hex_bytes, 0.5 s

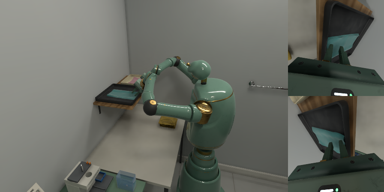R -57 576 1361, -69 72 4, 70 68 -22, 20. L -91 574 1251, -59 72 37, -69 -69 22, 20. Base. Camera 1010, -1 43 90, 100 3 0

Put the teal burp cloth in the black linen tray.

7EE778736800800800D1C7F187E72F800800800D0E800800800
